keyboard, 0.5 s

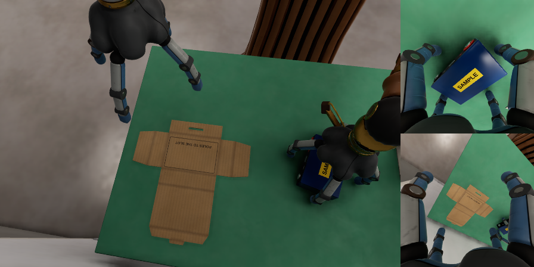R -126 444 324, 0 100 0, 95 0 -32, 195, tips 0 -110 179, 109 0 179, 0 109 179, -109 0 179. L 309 683 180, 0 100 0, 42 0 91, 166, tips 0 93 180, 90 0 180, 0 -93 181, -90 0 180. Base. Camera 708, -3 93 38, 100 3 0

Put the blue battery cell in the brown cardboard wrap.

L> x28 thumb 0 -10 -2 index -9 0 -1 middle 0 8 -2 ring 8 0 -1
